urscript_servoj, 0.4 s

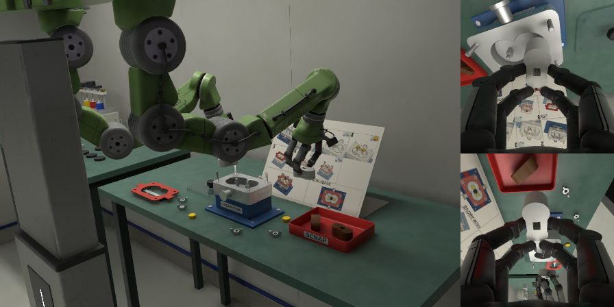R joints 15 -4 61 56 133 159 -75, 513 -226 1051, 1 34 -94, -100 0 -1, 22, tips 18 -19 146, 18 19 146, -18 10 144, -18 -10 144. L joints -22 -17 53 85 133 127 48, 497 39 1042, 32 -9 -94, 30 95 1, 23, tips 18 19 147, 18 -20 147, -18 -12 145, -18 13 145. Torso joints 841. Base. Camera -444 -1004 1465, 64 71 -29, 73 -68 -7
servoj([0.2592, -0.0675, 1.0699, 0.9785, 2.3131, 2.7671, -1.3046]) # right
rq_move(210) # right
set_thumb([0.018, -0.019, 0.146]) # right
set_index([0.018, 0.019, 0.146]) # right
set_middle([-0.018, 0.010, 0.144]) # right
set_ring([-0.018, -0.010, 0.144]) # right
servoj([-0.3830, -0.2895, 0.9240, 1.4808, 2.3178, 2.2205, 0.8438]) # left
rq_move(208) # left
set_thumb([0.018, 0.019, 0.147]) # left
set_index([0.018, -0.020, 0.147]) # left
set_middle([-0.018, -0.012, 0.145]) # left
set_ring([-0.018, 0.013, 0.145]) # left
set_torso([0.841])
set_base([0.000, 0.000, 0.0000])

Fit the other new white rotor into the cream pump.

servoj([0.2595, -0.0688, 1.0716, 0.9785, 2.3127, 2.7682, -1.3055]) # right
rq_move(241) # right
set_thumb([0.018, -0.011, 0.143]) # right
set_index([0.019, 0.008, 0.142]) # right
set_middle([-0.017, 0.010, 0.144]) # right
set_ring([-0.017, -0.010, 0.144]) # right
servoj([-0.5550, -0.1012, 0.7880, 1.3517, 2.2043, 2.1805, 1.2815]) # left
rq_move(238) # left
set_thumb([0.018, 0.015, 0.146]) # left
set_index([0.019, -0.012, 0.145]) # left
set_ring([-0.018, 0.012, 0.145]) # left
